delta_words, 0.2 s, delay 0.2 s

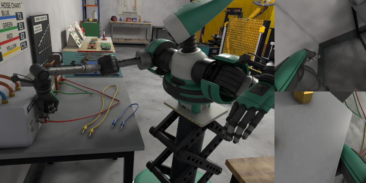R -383 466 771, 1 92 -40, -4 40 91, 10, tips 14 33 124, 22 57 125, 8 58 125, -10 43 56, -22 42 51. L 299 288 478, 0 100 0, 85 0 53, 96, tips 15 12 123, 21 -106 124, 4 -106 125, -13 -107 122, -28 -104 102. Base. Camera 520, 2 38 93, 100 -5 0

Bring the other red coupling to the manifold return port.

R left 3 tipaway 0 close 10t508530487i498486494m497484492r500500500l501500500 L left 1
